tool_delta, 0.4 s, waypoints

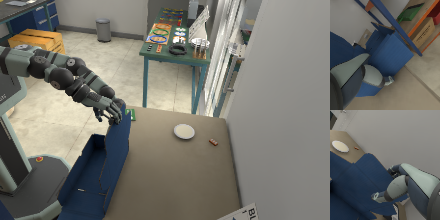R -150 524 584, 26 96 -4, 95 -26 -15, 60, tips 12 3 104, 18 76 105, 3 76 105, -11 76 103. L -182 794 682, 1 100 -2, 15 2 99, 13, tips 12 -23 105, 18 -48 104, 3 -49 104, -10 -46 103. Base. Camera 1628, 6 62 78, 100 -9 0

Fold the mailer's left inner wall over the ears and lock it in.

R500501501500500500501t500500500i500499500m500500500r500500500 L501506514498502499498t500498500i500496501m500505501r500499499 B500500500
